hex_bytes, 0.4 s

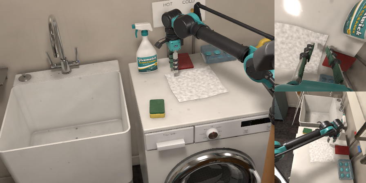R 97 946 1496, 0 100 0, -23 0 97, 43. Camera 1854, -5 59 81, 100 9 0

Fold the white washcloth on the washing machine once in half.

7EF8049B1800800800A02
